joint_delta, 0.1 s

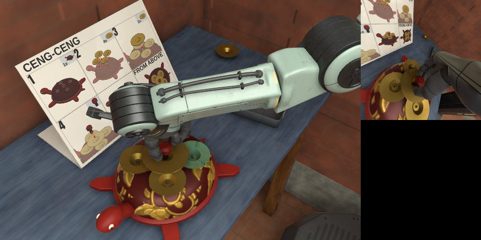R joints -44 51 35 -30 -109 124, 602 349 129, 0 0 -100, 9 -100 0, 34, tips 20 29 148, 30 82 150, 8 83 150, -14 49 79. Torso joints 747. Camera 298 768 741, 37 -60 -71, -85 -53 0

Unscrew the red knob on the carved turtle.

R503505493510497511478t500510500i500492500m500492500r500500499
